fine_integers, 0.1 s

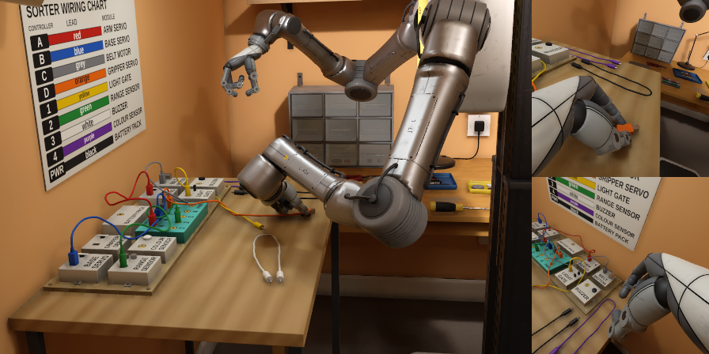R 599 -244 242, -12 32 -94, 94 34 0, 10, tips 17 32 122, 18 70 123, 7 47 80, -11 43 71. L 399 61 15, -58 -40 -71, -56 83 0, 1, tips 17 -38 134, 17 -64 135, 7 -48 78, -11 -43 69. Base. Camera 216 1546 545, 17 -94 -28, -99 -17 -4
59924,-24382,24197,-16287,-23232,-2892,1015,1659,3193,12240,1789,6991,12345,671,4664,7960,-1076,4340,7098,39909,6127,1547,6946,-22709,2917,134,1654,-3815,13377,1697,-6385,13484,706,-4753,7809,-1060,-4347,6890,0,0,0

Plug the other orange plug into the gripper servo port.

59933,-24389,24186,-16286,-23230,-2894,988,1687,3209,12235,1769,6975,12285,666,4683,7992,-1079,4356,7081,39867,6135,2074,6947,-22710,2919,0,2254,-8015,11077,2588,-2435,11108,702,-4740,7568,-1060,-4347,6590,2,0,1
